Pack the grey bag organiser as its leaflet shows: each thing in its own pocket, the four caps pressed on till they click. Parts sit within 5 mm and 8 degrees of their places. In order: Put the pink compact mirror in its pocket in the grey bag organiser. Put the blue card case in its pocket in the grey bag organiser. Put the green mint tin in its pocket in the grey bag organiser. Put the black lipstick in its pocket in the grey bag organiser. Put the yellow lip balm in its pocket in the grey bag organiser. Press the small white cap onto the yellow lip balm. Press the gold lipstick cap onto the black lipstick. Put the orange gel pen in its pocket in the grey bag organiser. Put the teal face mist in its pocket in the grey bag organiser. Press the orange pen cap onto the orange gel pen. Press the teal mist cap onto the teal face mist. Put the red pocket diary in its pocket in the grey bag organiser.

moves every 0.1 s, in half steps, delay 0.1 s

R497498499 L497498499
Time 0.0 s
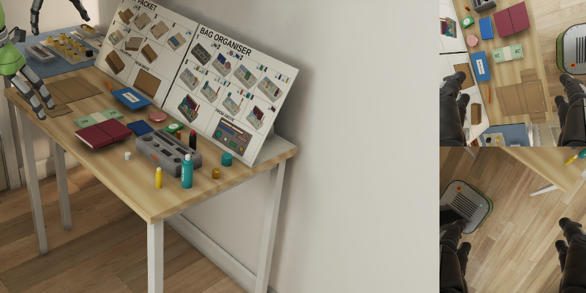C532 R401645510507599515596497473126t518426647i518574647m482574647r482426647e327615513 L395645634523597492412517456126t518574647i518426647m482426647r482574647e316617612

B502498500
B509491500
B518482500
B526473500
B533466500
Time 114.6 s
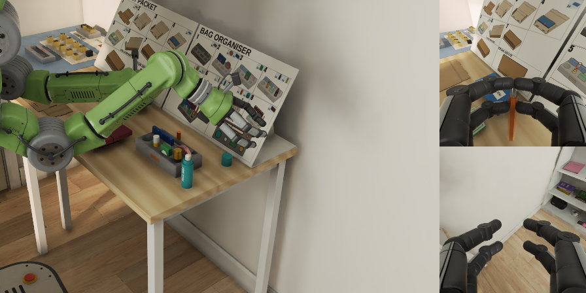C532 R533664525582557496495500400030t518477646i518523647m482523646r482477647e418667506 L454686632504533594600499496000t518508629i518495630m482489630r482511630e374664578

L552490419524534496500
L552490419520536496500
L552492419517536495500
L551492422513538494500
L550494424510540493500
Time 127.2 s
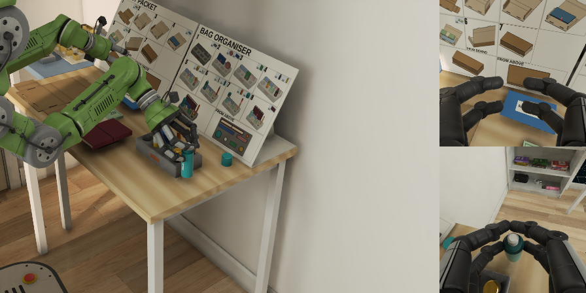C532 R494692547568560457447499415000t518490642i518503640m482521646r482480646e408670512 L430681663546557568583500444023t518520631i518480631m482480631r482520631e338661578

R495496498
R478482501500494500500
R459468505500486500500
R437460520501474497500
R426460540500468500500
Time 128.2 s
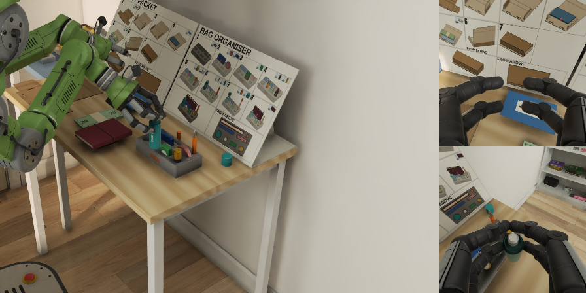C532 R470681565579559486483500401000t518490642i518503640m482521646r482480646e400669504 L430682663546557568583500444023t518520631i518480631m482480631r482520631e339661578

R453508583500462500500
R467520580501462502500
R481528573501464502500
R500536552501470502500
R513534531502480499500
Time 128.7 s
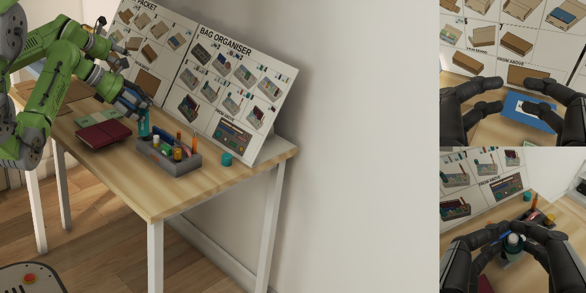C532 R461685586580560511515499401000t518490642i518503640m482521646r482480646e399670506 L430682663546557568583500444023t518520631i518480631m482480631r482520631e339661578

R513522514502490499500
hold
hold
hold
hold
R500500500
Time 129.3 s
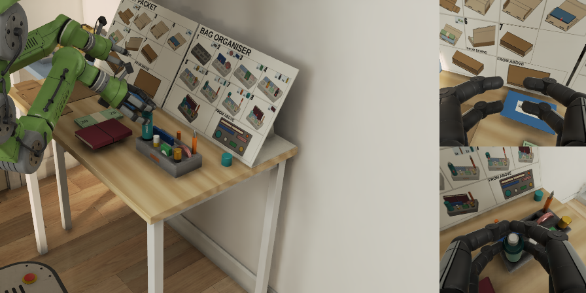C532 R464689589579559516521499402000t518490642i518503640m482521646r482480646e400672506 L430682663546557568583500444023t518520631i518480631m482480631r482520631e339661578

R500502500501500502500
R499506498
R499512498
R499514498
R499514498
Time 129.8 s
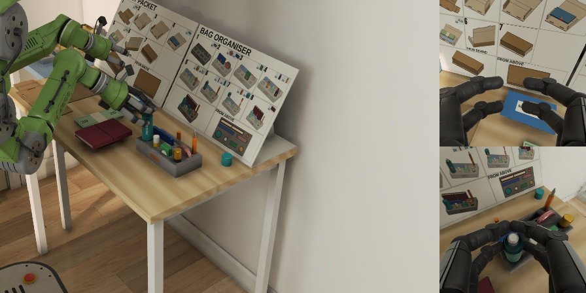C532 R464691589578560517521500402000t518490642i518503640m482521646r482480646e400672505 L430682663546557568583500444023t518520631i518480631m482480631r482520631e339661578

hold
hold
hold
R497512499
R499524498
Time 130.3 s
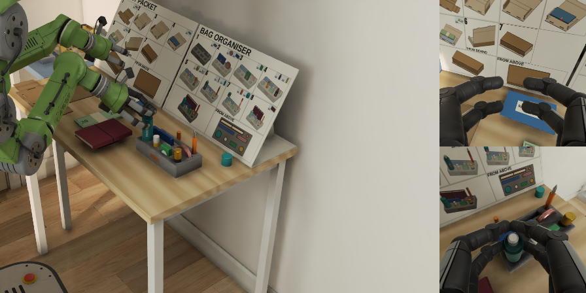C532 R464693589578560517521500402000t518490642i518503640m482521646r482480646e400673505 L430682663546557568583500444023t518520631i518480631m482480631r482520631e339661578

R499530498
R499526498i500497499
R497516499t500498500i500503501m500485494r500515494
R497506499t500489503i500516505m500497499r500502499
R499502498t500483504i500524506m500506500r500493500
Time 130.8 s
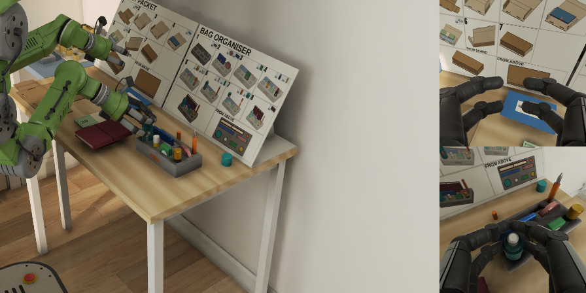C532 R464699589578560517521500402000t518489643i518504641m482521646r482480646e399674504 L430682663546557568583500444023t518520631i518480631m482480631r482520631e339661578

Ri500521505m500507501r500492501
Rm500507500r500492500
Rm500504500r500496500
R499496498t500499500m500501500r500499500
R499480498r500501500
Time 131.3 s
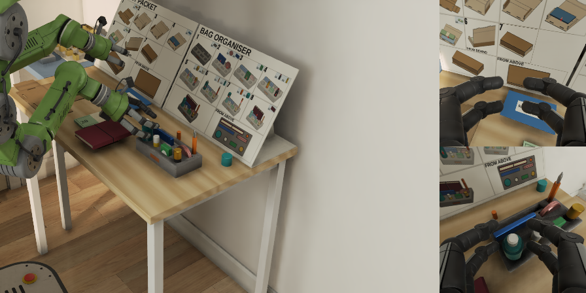C532 R464700589578560517521500402038t518473646i518527647m482529646r482471647e399674504 L430682663546557568583500444023t518520631i518480631m482480631r482520631e339661578

R500464500500498500500
R506462504498490505500
R515472511494482511500t500502500i500497500m500498500r500503500
R527484517493478514500t500504500i500495500m500495500r500505500
R534490524492474517500t500504500i500495500r500505500
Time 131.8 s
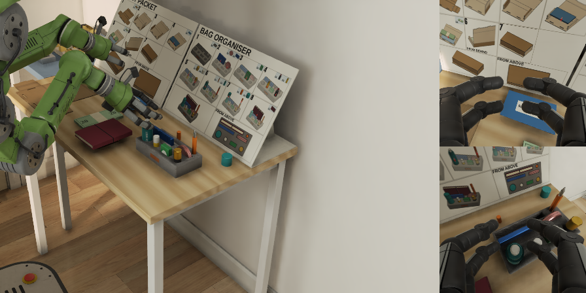C532 R466693591573565522530498405037t518474646i518527647m482527646r482473647e400672505 L430681663546557568583500444023t518520631i518480631m482480631r482520631e339661578

R540496528492472517500t500504500i500495500m500495500r500505500
R542498532492472517500t500504500i500495500m500495500r500505500
R542504532492472517500t500500501i500499500m500499500r500501500
R543510534492472517500t500506498i500490497m500491497r500510497
R542518532492472517500t500502500i500499500m500498500r500502500
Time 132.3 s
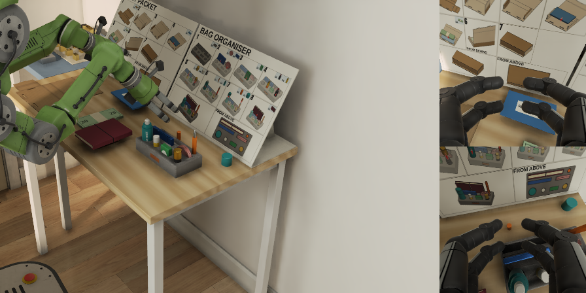C532 R476694599556577532552497415026t518478647i518520647m482521646r482479646e406670514 L430682663546557568583500444023t518520631i518480631m482480631r482520631e339661578

R538522527494474516500t500505498i500493498m500494498r500506498
R526522519497480512500t500509497i500487495m500488496r500512496
R515522511498486510500t500499501i500503501m500502501r500497501
R506514504498492505500
hold
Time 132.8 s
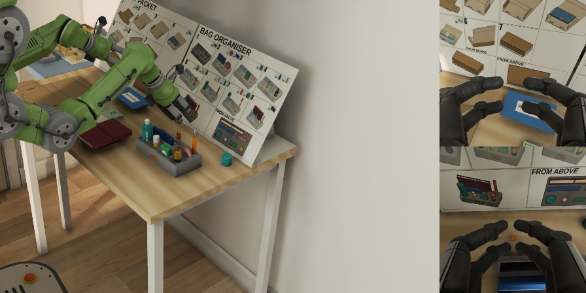C532 R484700606540584536567500426012t518485645i518512645m482513645r482487645e414667522 L430682663546557568583500444023t518520631i518480631m482480631r482520631e338661578

hold
hold
R503520503
R507540506
R509548507502502499500
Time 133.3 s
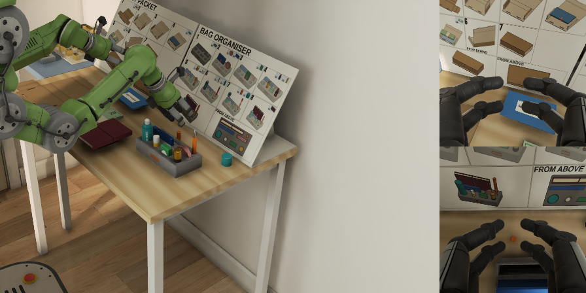C532 R484703606540584536568500426022t518481647i518519647m482519646r482481646e415667522 L430681663546557568583500444023t518520631i518480631m482480631r482520631e338661578

R507542506
R503532503
R500522500t500503500i500497500m500498500r500502500
R500512500t500505500i500495500m500496500r500505500
R502508499t500505500i500495500m500496500
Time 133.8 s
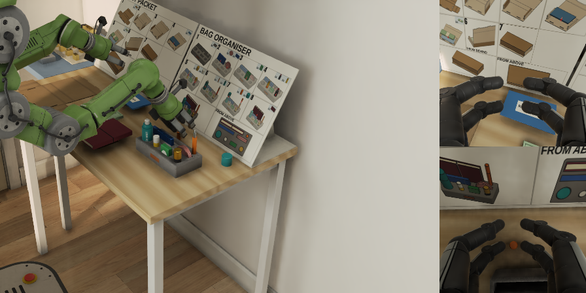C532 R486712608541584537567500426019t518483647i518518647m482518646r482482646e415669523 L430681663546557568583500444023t518520631i518480631m482480631r482520631e338661578

Rt500505500i500495500m500496500r500505500
Rt500505500i500495500m500496500r500505500
Rt500505500i500495500m500496500r500505500
Rt500505500i500495500m500495500r500505500
Rt500505500i500495500m500501500r500500499
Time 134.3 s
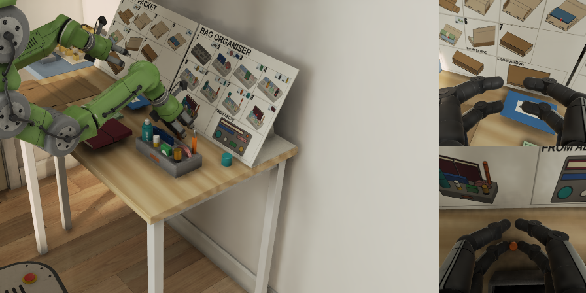C532 R486712608541584537567500426003t518491647i518510647m482513647r482488647e415669523 L430682663546557568583500444023t518520631i518480631m482480631r482520631e338661578

Rt500504500i500495500m500501500r500500499
Rt500502499i500496498m500494498r500506498
Rt500504497i500492496m500489496r500511497
hold
R497496499r500510496
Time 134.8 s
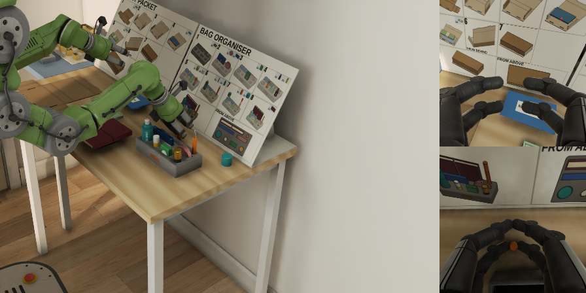C532 R486713608541584537567500426000t518494646i518506646m482513647r482489647e415669523 L430682663546557568583500444023t518520631i518480631m482480631r482520631e338661578

R497488499i500494497
R499478498
R500460500
R499452498
R499464498
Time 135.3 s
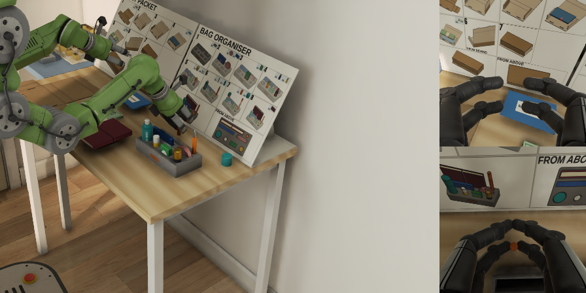C532 R486707608541583537567500426000t518494646i518506646m482513647r482490647e416668523 L430682663546557568583500444023t518520631i518480631m482480631r482520631e338661578

R499486498
hold
hold
hold
R504480483
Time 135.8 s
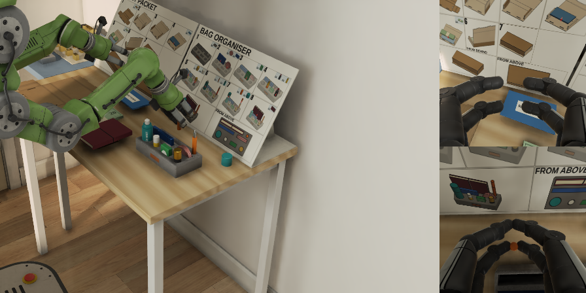C532 R486704608541584537567500426000t518494646i518506646m482513647r482490647e416667524 L430682663546557568583500444023t518520631i518480631m482480631r482520631e338661578

R510460467
R518444446
R525440431498500501500
R530440422
R531444419
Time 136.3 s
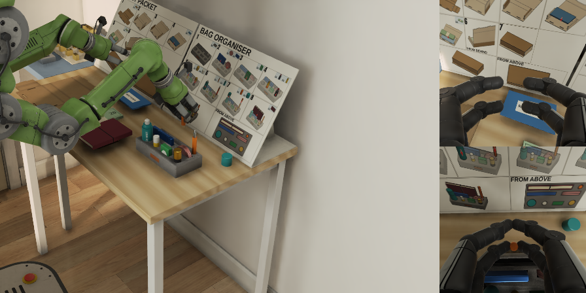C532 R490692596541584537567500426000t518494646i518506646m482513647r482490647e416666519 L430681663546557568583500444023t518520631i518480631m482480631r482520631e338661578

R532448417
R532456417
R527474430498500501500
R519492448
R509500475
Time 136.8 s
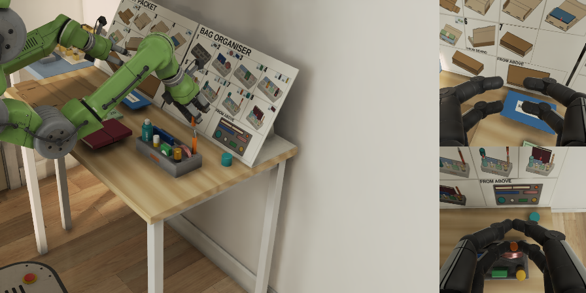C532 R498682576540584537567500426000t518494646i518506646m482513647r482490647e417664513 L430681663546557568583500444023t518520631i518480631m482480631r482520631e338661578

hold
R499498498
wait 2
R497502499
R497504499
R497512499
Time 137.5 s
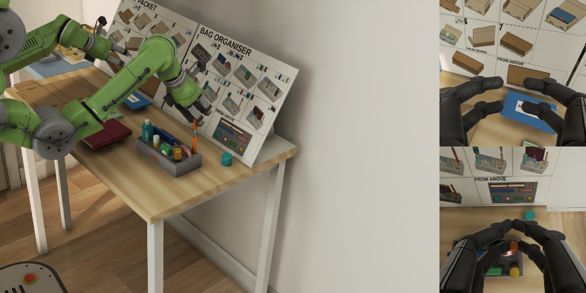C532 R499682574540584536567500426000t518494646i518506646m482513647r482490647e417664512 L430681663546557568583500444023t518520631i518480631m482480631r482520631e338661578

R499520498
R499526498
R499524498
R497516499
hold
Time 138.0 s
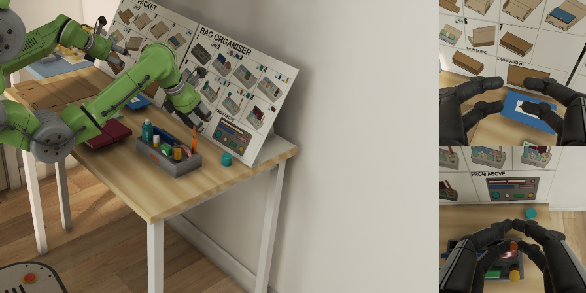C532 R499688574540584536567500426000t518494646i518506646m482513647r482490647e415665511 L430681663546557568583500444023t518520631i518480631m482480631r482520631e338661578

hold
hold
R499500498t500510495i500485492m500481491r500518491
R499502498t500518490i500474484m500470483r500529483
Rt500523485i500467477m500463476r500536476
R499502498t500523486m500463477
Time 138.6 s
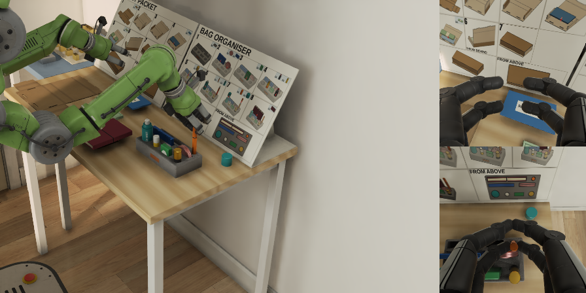C532 R499689574540584536567500426000t518495645i518505645m482512646r482490646e415666511 L430681663546557568583500444023t518520631i518480631m482480631r482520631e338661578

R497506499
R497510499
R497512499t500522486
R499514498
R499514498
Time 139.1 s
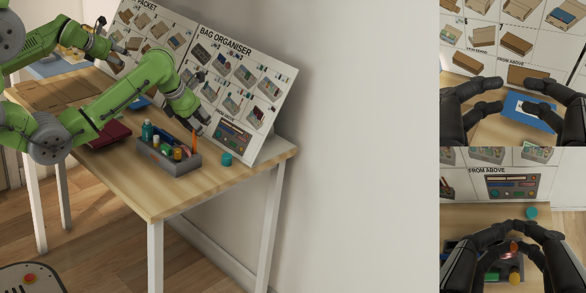C532 R498690574541584536567499426000t518496645i518505645m482512646r482491646e415666510 L430681663546557568583500444023t518520631i518480631m482480631r482520631e338661578

hold
R497504499
R497496499
R497486499
R499480498
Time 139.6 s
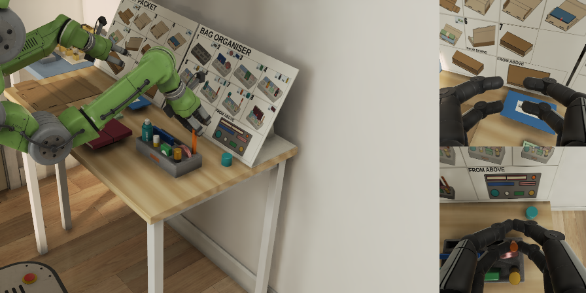C532 R498690574540584536567500426000t518496645i518505645m482512646r482491646e415666511 L430682663546557568583500444023t518520631i518480631m482480631r482520631e339661578

R499482498
R497492499
hold
hold
R500506500
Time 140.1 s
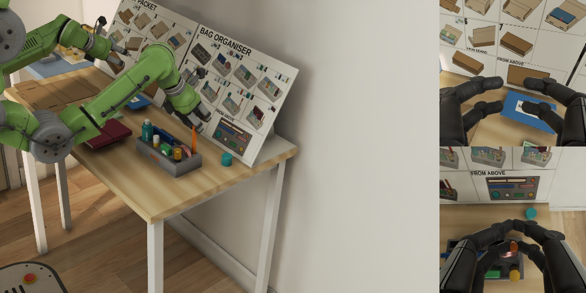C532 R498687574540584536567500426000t518496645i518505645m482512646r482491646e415665511 L430681663546557568583500444023t518520631i518480631m482480631r482520631e338661578

R498514501
R498514501
R498510501i500468478m500464478r500535478
R500506500t500514491i500477486m500473485r500526485
Rt500499498i500497496m500491495r500507496
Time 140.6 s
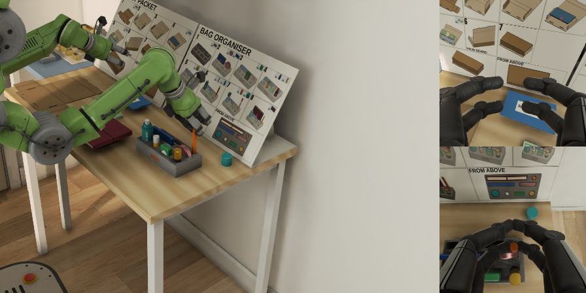C532 R499690575540584536567500426000t518496645i518505645m482512646r482491646e415666511 L430681663546557568583500444023t518520631i518480631m482480631r482520631e338661578

R497504499t500487501i500511501m500505500r500493500
Rt500488502i500514502m500507501r500491501
Rt500490502m500508501r500491501
Rt500496501m500504501r500495501
Rr500499500
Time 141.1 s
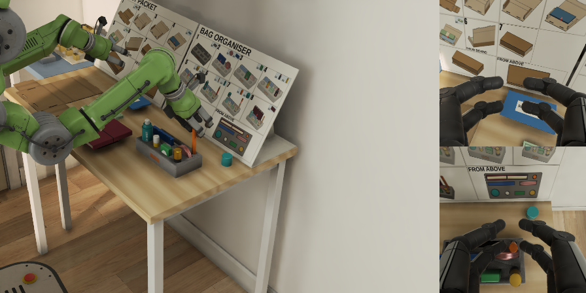C532 R498691575540584536567500426019t518482646i518517646m482519646r482481646e415666511 L430682663546557568583500444023t518520631i518480631m482480631r482520631e339661578

hold
Rm500499500
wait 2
R499478498
R500460500t500497500i500503500m500503500r500497500
R510452502501504497500t500491500i500509500m500509500r500492500
R518460506501512497500t500491500i500509500m500510500r500491500
